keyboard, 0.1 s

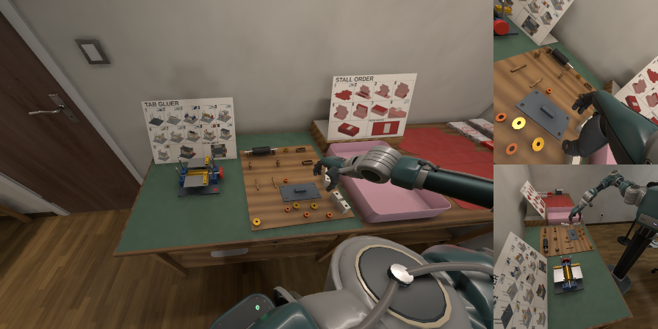R 282 488 373, 0 100 1, -22 -1 98, 61, tips 15 9 125, 24 85 126, 6 85 125, -10 40 66, -21 39 59. Base. Head -30 47. Camera 619, 0 73 68, 100 0 0

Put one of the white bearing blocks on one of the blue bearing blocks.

> d21 f4 s7 q1 x1
